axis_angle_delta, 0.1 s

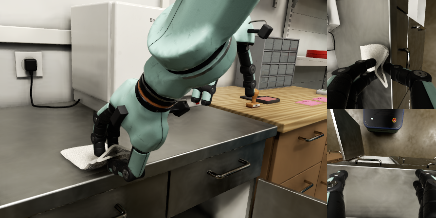R 584 5 135, 0 0 -100, 0 100 0, 152, tips 0 -92 177, 15 90 178, -15 90 178. L 600 305 37, 66 0 -75, -75 0 -66, 14, tips 0 18 175, 15 -21 178, -15 -16 176. Camera 185 538 247, 74 -63 -24, -63 -77 6

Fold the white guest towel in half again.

right position: 0.0 0.0 0.0
left position: 0.2 0.1 0.3; rotation: 0.01 1.00 0.00 5.9; gripper: 0.0; thumb: 0.0 -0.6 -0.2; index: 0.0 0.7 -0.2; middle: 0.0 0.3 -0.1
